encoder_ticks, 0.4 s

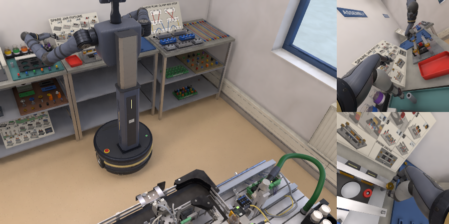R joints 87 30 -108 111 -138 78 -78, 524 -83 87, 0 -1 -100, 99 -14 0, 11, tips 15 29 125, 16 64 126, 6 45 69, -10 42 62, -22 41 56. L joints 38 39 -6 62 102 -91 -77, 582 328 143, 15 -48 -86, -25 83 -50, 96, tips 15 12 123, 21 -106 124, 4 -106 125, -13 -107 122, -28 -104 102. Torso joints 737. Base. Camera -1597 701 1247, 61 -45 -65, -53 -84 8
3041,2387,817,3316,481,2932,1158,11,15,29,125,16,64,126,6,45,69,-10,42,62,-22,41,56,2483,2494,1981,2759,3205,1009,1174,96,15,12,123,21,-106,124,4,-106,125,-13,-107,122,-28,-104,102,737,0,0,2048

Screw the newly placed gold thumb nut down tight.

3041,2386,818,3315,481,2932,1158,17,7,26,125,23,68,126,6,45,68,-10,42,62,-21,41,55,2483,2494,1981,2758,3205,1009,1174,96,15,12,123,21,-106,124,4,-106,125,-13,-107,122,-28,-104,102,737,0,0,2048
